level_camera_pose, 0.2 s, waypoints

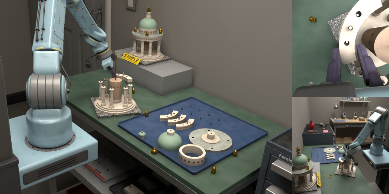R -110 598 1548, 46 89 3, 7 0 -100, 25. Camera 729, 2 42 91, 100 -5 0
R473649637546589503507500400025

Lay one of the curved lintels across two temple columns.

R473650637546589503507500400032
